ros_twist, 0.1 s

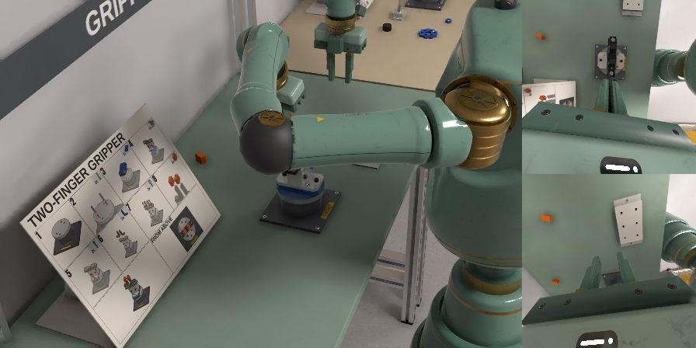R 423 -249 1048, 0 3 -100, -100 -1 0, 30. L 433 80 1119, 1 -36 -93, -98 16 -7, 4. Base. Camera -87 1283 1923, 35 -74 -58, -92 -39 -6

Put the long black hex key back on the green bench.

right_twist: {linear: {x: 0.009, y: 0.234, z: 0.024}, angular: {x: 0.42, y: -0.04, z: 0.02}}
right_gripper: {position: 0.030}
left_twist: {linear: {x: 0.008, y: 0.117, z: -0.021}, angular: {x: -0.39, y: 0.66, z: 1.48}}
left_gripper: {position: 0.000}
cmd_vel: {linear: {x: 0.000, y: 0.000}, angular: {z: 0.00}}
